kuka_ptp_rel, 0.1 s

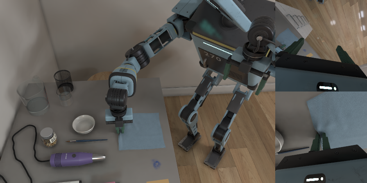R joints 106 13 -59 52 59 -98 -14, 675 -164 13, 0 1 -100, -71 71 0, 10. L joints 153 43 -79 111 122 -109 76, 405 188 319, 0 0 -100, 0 100 0, 110. Torso joints 295. Camera 1143 350 917, -54 -48 -69, -66 75 0

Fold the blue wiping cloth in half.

R: PTP_REL {A1 -0.06, A2 0.06, A3 0.01, A4 0.22, A5 0.00, A6 -0.06, A7 0.13}
R: GRIP(7.0)
